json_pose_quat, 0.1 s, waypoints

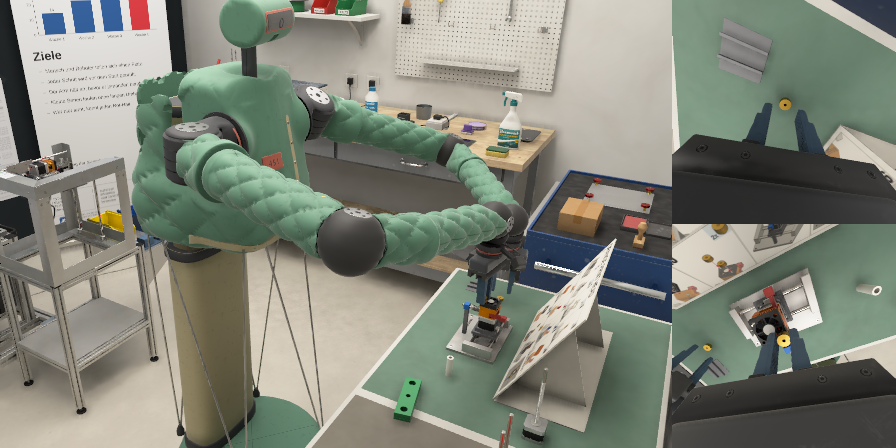R 712 64 133, 0 0 -100, -17 -99 0, 17. L 702 285 47, 0 0 -100, 99 16 0, 34. Base. Camera 1040 -1224 900, -46 79 -41, 86 51 1
{"right": {"position": [0.712, 0.064, 0.133], "rotation": [0.001, -0.996, 0.085, 0.002], "gripper": 0.017}, "left": {"position": [0.702, 0.285, 0.047], "rotation": [0.000, -0.648, -0.762, 0.003], "gripper": 0.034}, "base": [0.000, 0.000, 0.000]}

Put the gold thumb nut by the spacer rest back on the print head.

{"right": {"rotation": [0.001, -0.907, 0.421, 0.001], "gripper": 0.011}, "left": {"position": [0.702, 0.285, 0.046], "rotation": [0.000, -0.649, -0.760, 0.000]}, "base": [0.000, 0.000, -0.001]}
